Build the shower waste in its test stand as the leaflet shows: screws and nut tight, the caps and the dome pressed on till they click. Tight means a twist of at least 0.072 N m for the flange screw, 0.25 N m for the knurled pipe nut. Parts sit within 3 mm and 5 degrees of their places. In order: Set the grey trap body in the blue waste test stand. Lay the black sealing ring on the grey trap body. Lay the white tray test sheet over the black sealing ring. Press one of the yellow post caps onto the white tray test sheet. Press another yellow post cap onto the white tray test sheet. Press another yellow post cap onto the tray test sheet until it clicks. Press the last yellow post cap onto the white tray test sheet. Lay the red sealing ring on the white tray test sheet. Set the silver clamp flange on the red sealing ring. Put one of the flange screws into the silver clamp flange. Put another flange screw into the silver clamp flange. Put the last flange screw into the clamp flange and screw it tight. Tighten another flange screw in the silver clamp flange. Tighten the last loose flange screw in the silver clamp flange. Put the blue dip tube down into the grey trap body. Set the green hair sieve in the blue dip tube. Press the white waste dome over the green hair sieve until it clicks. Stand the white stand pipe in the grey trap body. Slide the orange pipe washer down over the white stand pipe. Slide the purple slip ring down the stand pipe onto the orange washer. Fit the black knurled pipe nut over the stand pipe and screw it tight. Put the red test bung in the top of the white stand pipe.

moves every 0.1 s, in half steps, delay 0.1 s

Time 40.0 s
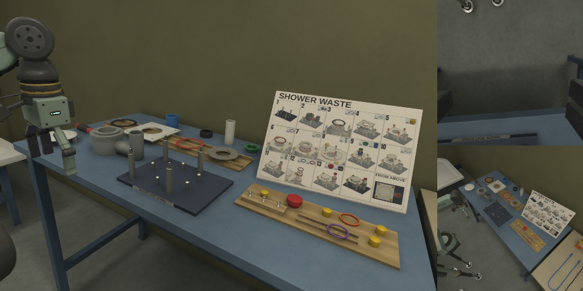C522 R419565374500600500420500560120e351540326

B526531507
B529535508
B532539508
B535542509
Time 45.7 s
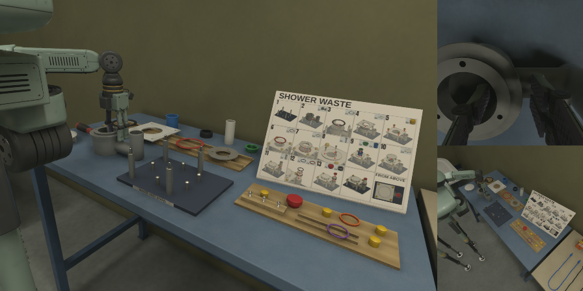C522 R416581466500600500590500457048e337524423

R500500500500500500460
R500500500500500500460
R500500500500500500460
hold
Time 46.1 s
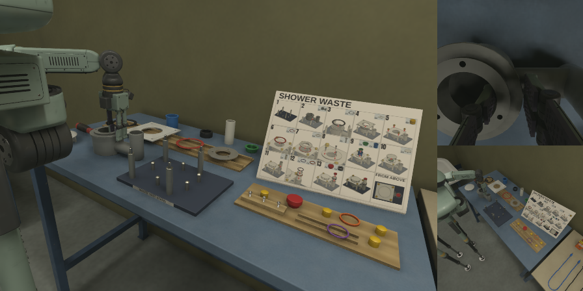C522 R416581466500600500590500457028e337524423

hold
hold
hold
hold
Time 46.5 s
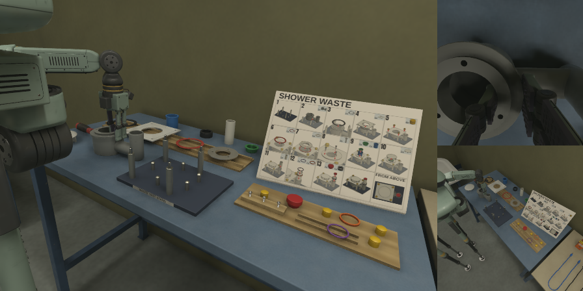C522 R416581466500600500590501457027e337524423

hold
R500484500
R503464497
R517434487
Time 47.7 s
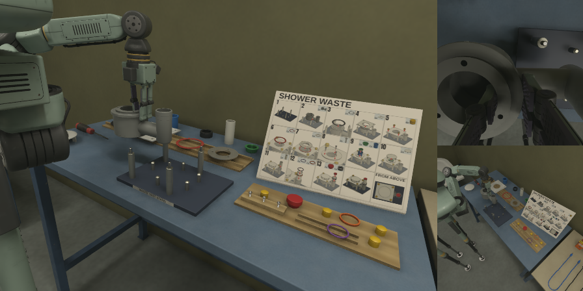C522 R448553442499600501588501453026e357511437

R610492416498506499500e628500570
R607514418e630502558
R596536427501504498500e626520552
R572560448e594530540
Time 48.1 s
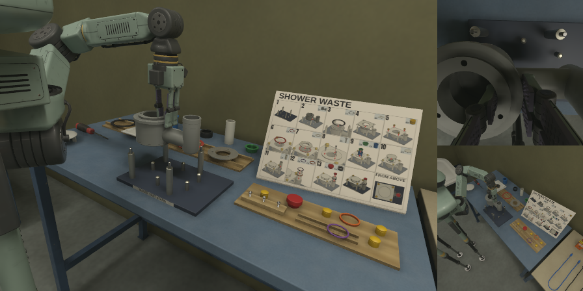C522 R470553425499600501587502450026e383510450

R547572467499502497500e559530526
R521564486
R506540496
R500520500
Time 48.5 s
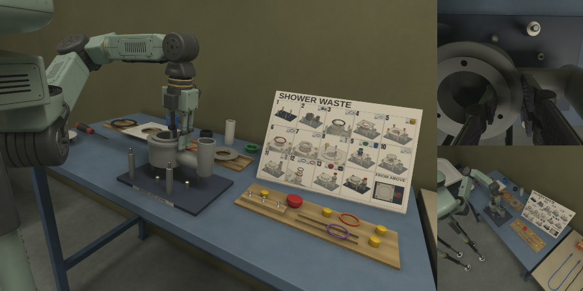C522 R478566419499600501586501449026e397515456

hold
hold
hold
R500504500
R500510500
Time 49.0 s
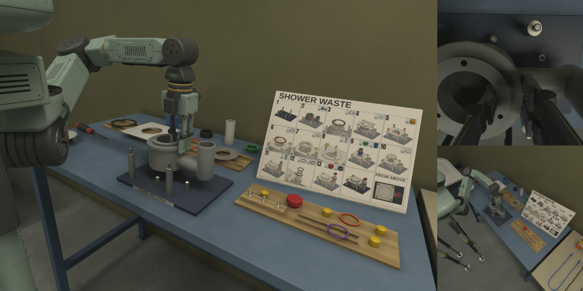C522 R478568419500600500586500449026e397516457

R498520499
R497528501502502501500
R499530502
R500528500
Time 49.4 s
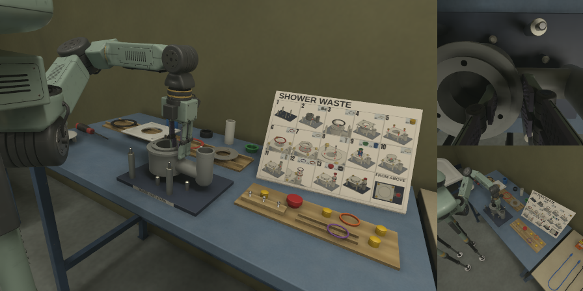C522 R478573419499600501586501448026e397518458

R500524500
R500518500
hold
hold
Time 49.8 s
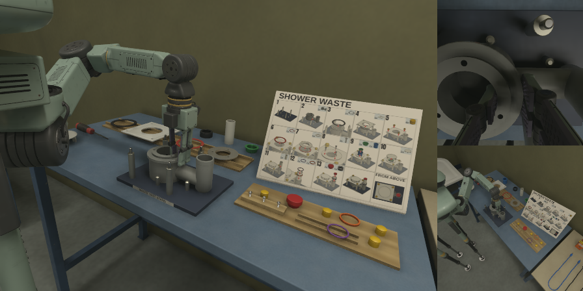C522 R478577419499600501586501448026e397519458

R500498500
hold
R500500500500500500517
hold
hold
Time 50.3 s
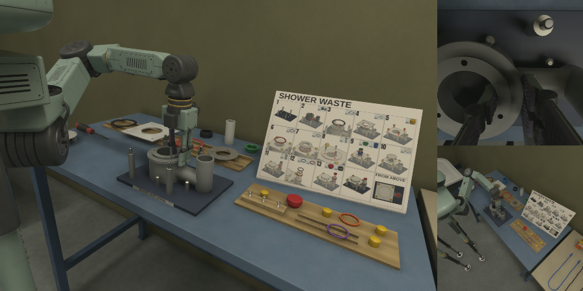C522 R478577419499600501586501448034e397519458

hold
hold
hold
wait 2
R500484500
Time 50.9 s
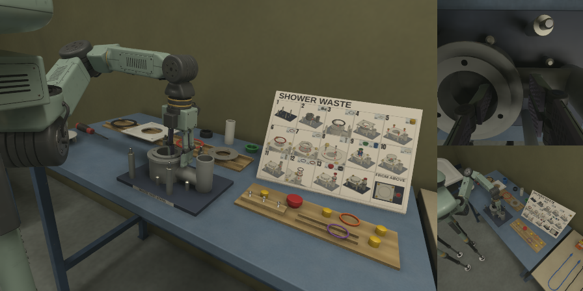C522 R478577419499600501586501448043e397519458

R500466500
R497444503500502500500
R490434511500504500540
R472440539500512500540e463506496
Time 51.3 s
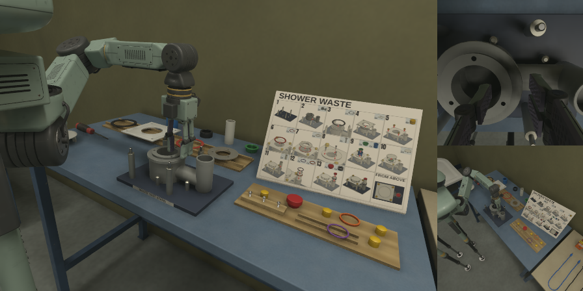C522 R478569420500600501585501447043e397517457

R453458571500518500540e441530501
R436480597499526502540e420548501
R428496609499532502540e406532484
R424508614499538502540e404522472
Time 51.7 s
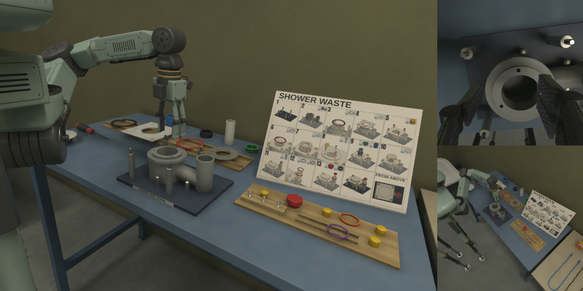C522 R468561435500600501577501436068e385521457

R421514617502542501540e405510462
R421518617502546501539e416506460
R425520612502546501500e433500461
R425522612500548500500e445510469
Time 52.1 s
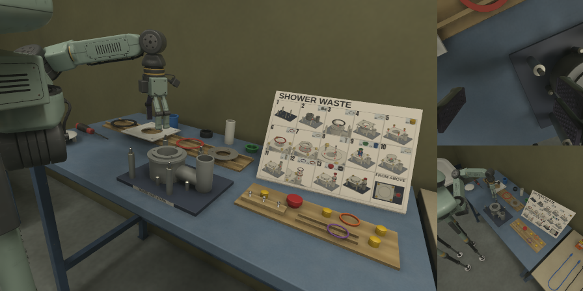C522 R452564459500600501554500416103e366525450

R424524614500548500500e456508473
R424524616502550501500e466512480
R424524616504552501500e478520491
R424522614502550501500e488518498
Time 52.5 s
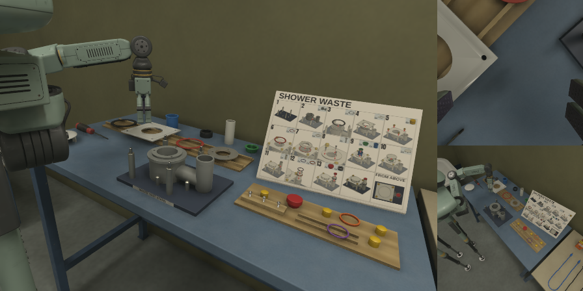C522 R436568482501600500521500402120e357527444

R424522614501550503500e496504499
R425522612502548501500e504504506
R424524614502546501500
R424526614502542501500
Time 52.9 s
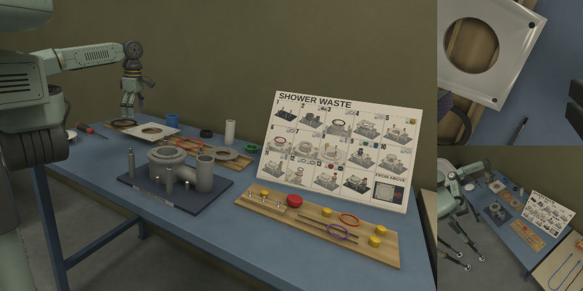C522 R418573508501600499482499402120e356531445

R427528613504540501500
R428536609503538503500
R432544604503534503500
R444554585504526501500
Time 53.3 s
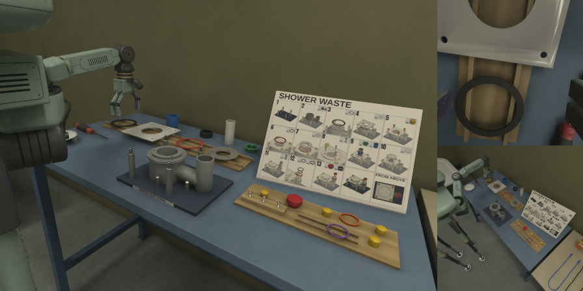C522 R403580531501600499456499410120e364536452

R458558564504518501500
R477548537504510501500
R491534516501506503500
R499520504
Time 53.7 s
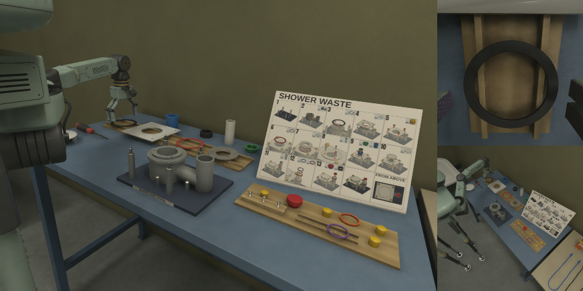C522 R397590539500600499448500415120e368541455

R502508501
hold
hold
R501506498
R501514496
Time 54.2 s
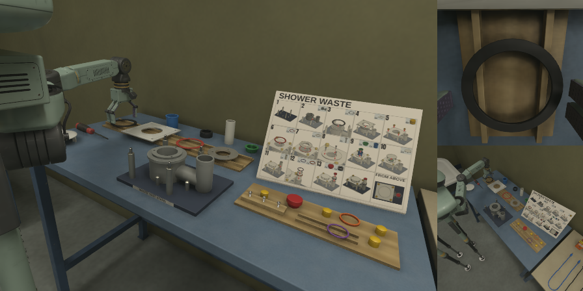C522 R397591539500600500448500415120e367541455

R501518496
R501516498
R501510498
hold
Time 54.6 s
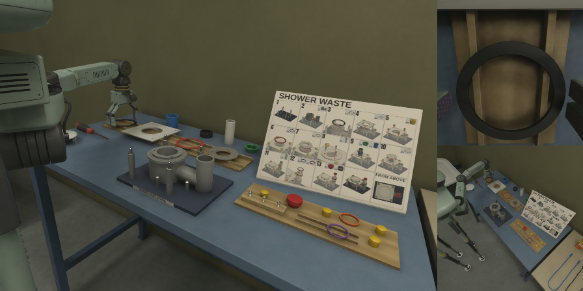C522 R398594539500600500448500415120e366543455

hold
hold
R502500501500500500460
R500500500500500500460
R500500500500500500460
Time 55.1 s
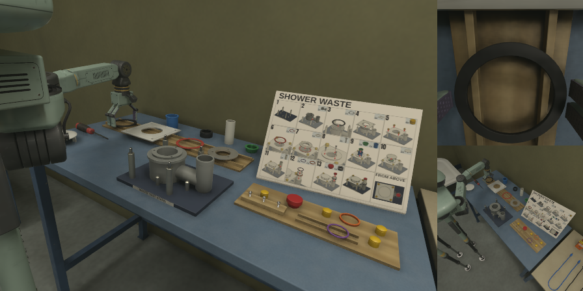C522 R398594539500600500448500415116e366543455

R500500500500500500460
R500500500500500500490
R500500500500500500490
R500500500500500500490
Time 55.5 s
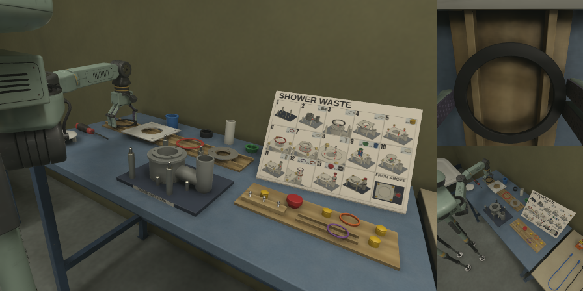C522 R398594539500600500448500415114e366543455

hold
hold
hold
R500488500
R500476500
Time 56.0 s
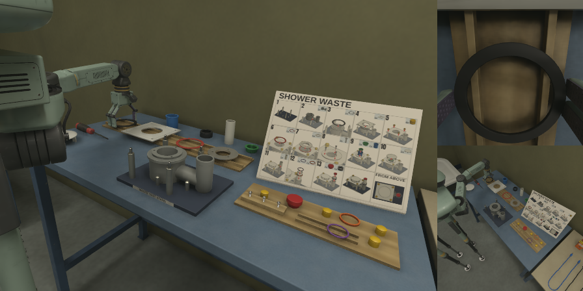C522 R398594539500600500448500415114e367542455

R500468500
R500472500
R500482500
hold
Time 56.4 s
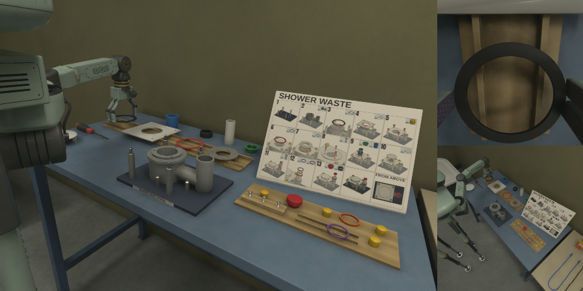C522 R398588539500600500448500415114e367540455

hold
hold
B499498500
B498493500
B496486500
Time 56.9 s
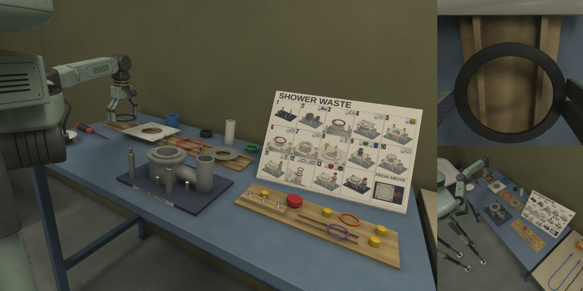C522 R398588538500600500448500415114e368540454

B495478500
B493471500
B491466500
B490463500
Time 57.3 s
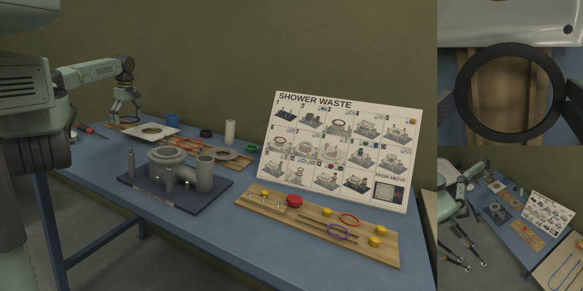C522 R405588531500600500448500415114e374540448

B490461500
B489458500
B489460500
B490462500
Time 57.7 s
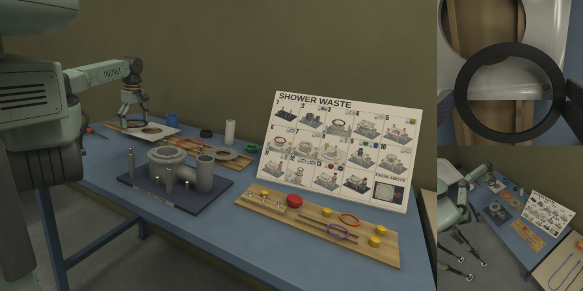C522 R417588519500600500448500415114e385540436

B491465500
B492470500
B494475500
B496483500
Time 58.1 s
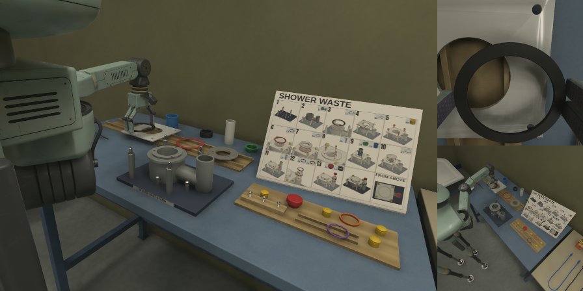C522 R427588508500600500448500415114e396540425

B498491500
hold
hold
hold
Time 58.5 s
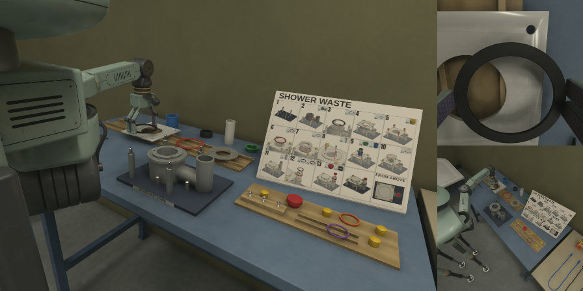C522 R429588506500600500448500415114e399539422

hold
hold
R501484496
R506466489
R518448464
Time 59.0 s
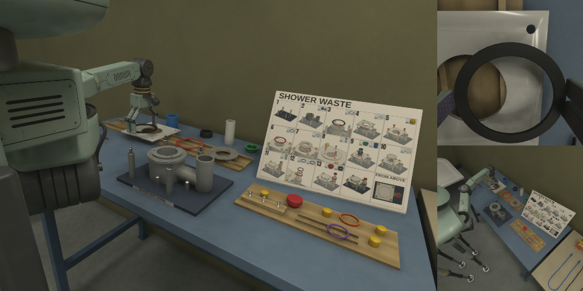C522 R430587506500600500448500415114e399539422

R532442435
R546444406
R555454385
R561462375
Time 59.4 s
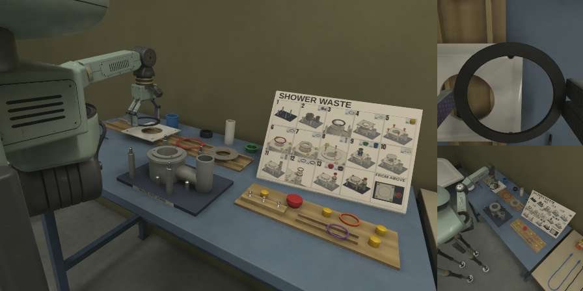C522 R437575490499600501448501415114e389532414

R561468375
R560474377
R561476375
R561480375
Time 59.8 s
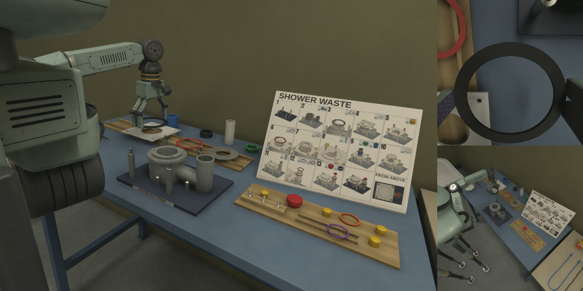C522 R448569468499600501448501415114e383528408

R561486373
R561494375
R560502377
R552516393
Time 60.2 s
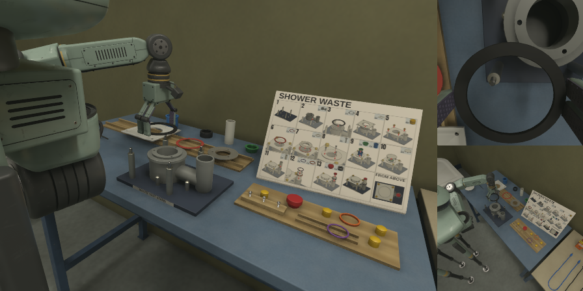C522 R460566442499600501448501415114e381524404

R540530418
R524536453
R513532481
R504518495
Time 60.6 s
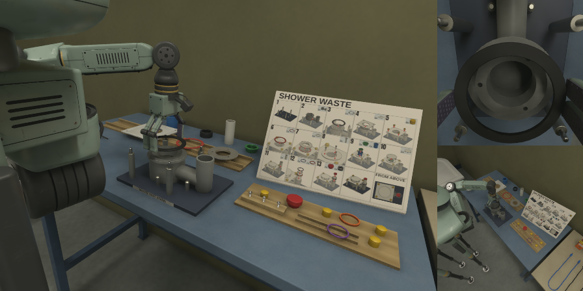C522 R469572425499600500448500415114e382524405

hold
R500500500
hold
hold
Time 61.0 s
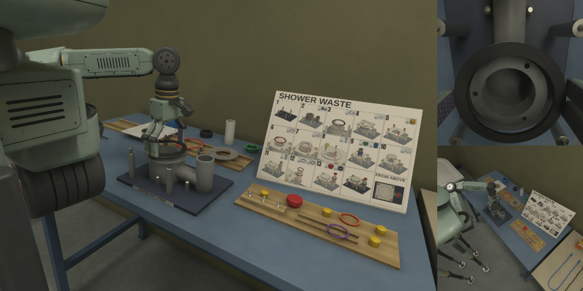C522 R469574425500600500448500415114e382525405

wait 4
R501506503
R501512503
R499516502
R500514500
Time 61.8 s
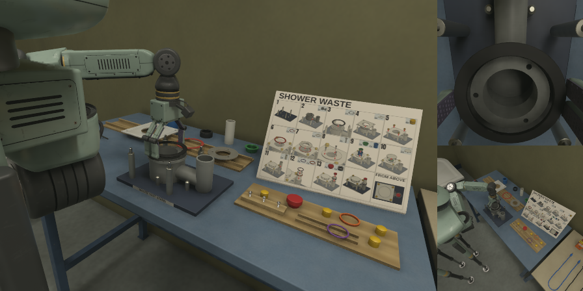C522 R469575425500600500448500415114e382525405

R500512500
R500510500
hold
hold
